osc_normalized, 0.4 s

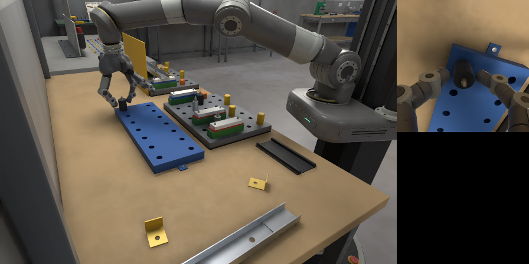R 782 -143 930, -3 -3 -100, -79 -61 5, 37, tips 0 -32 175, 30 125 157, 0 29 178, -30 124 157. Base. Camera 614 757 1282, -12 -87 -48, -99 12 3

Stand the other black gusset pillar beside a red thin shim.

[0.000, 0.000, 0.000, 0.000, 0.000, 0.000, 0.87, 0.000, 0.062, -0.025, 0.000, -0.045, 0.039, 0.000, -0.105, -0.044, 0.000, -0.042, 0.036, 0.000, 0.000, 0.000]
